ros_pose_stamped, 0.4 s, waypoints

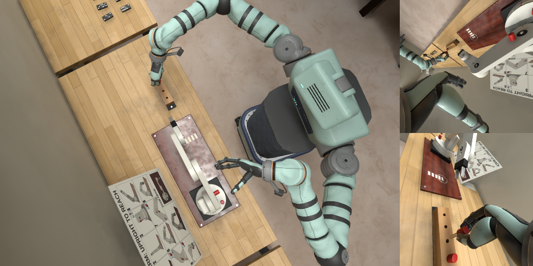R 618 -335 911, 4 -1 -100, 65 76 2, 9, tips 12 28 104, 18 51 105, 3 49 104. L 518 134 1176, 99 15 0, -13 84 53, 81, tips 13 11 103, 18 -89 104, 3 -90 105. Base. Camera 591 94 2055, -5 -14 -99, -94 34 0
right_pose: {position: {x: 0.6177, y: -0.3347, z: 0.9115}, orientation: {x: 0.344, y: 0.939, z: 0.003, w: 0.021}}
right_gripper: {position: 0.0091}
right_thumb: {thumb_x: 0.0125, thumb_y: 0.0282, thumb_z: 0.1037}
right_index: {index_x: 0.0176, index_y: 0.0511, index_z: 0.1048}
right_middle: {middle_x: 0.0034, middle_y: 0.0487, middle_z: 0.1042}
left_pose: {position: {x: 0.5178, y: 0.1340, z: 1.1758}, orientation: {x: 0.144, y: 0.691, z: 0.247, w: 0.663}}
left_gripper: {position: 0.0806}
left_thumb: {thumb_x: 0.0129, thumb_y: 0.0111, thumb_z: 0.1031}
left_index: {index_x: 0.0179, index_y: -0.0894, index_z: 0.1041}
left_middle: {middle_x: 0.0033, middle_y: -0.0896, middle_z: 0.1055}
base: {forward: 0.0000, left: 0.0000, turn_left: 0.000}

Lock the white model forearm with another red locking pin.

right_pose: {position: {x: 0.5757, y: -0.2795, z: 0.9319}, orientation: {x: 0.249, y: 0.941, z: 0.020, w: 0.228}}
right_gripper: {position: 0.0000}
right_thumb: {thumb_x: 0.0135, thumb_y: 0.0372, thumb_z: 0.1009}
right_index: {index_x: 0.0172, index_y: 0.0453, index_z: 0.1029}
right_middle: {middle_x: 0.0036, middle_y: 0.0470, middle_z: 0.1043}
left_pose: {position: {x: 0.5176, y: 0.1339, z: 1.1758}, orientation: {x: 0.144, y: 0.691, z: 0.247, w: 0.664}}
left_thumb: {thumb_x: 0.0130, thumb_y: 0.0111, thumb_z: 0.1032}
left_index: {index_x: 0.0176, index_y: -0.0887, index_z: 0.1043}
left_middle: {middle_x: 0.0034, middle_y: -0.0898, middle_z: 0.1054}
base: {forward: 0.0000, left: 0.0002, turn_left: 0.000}
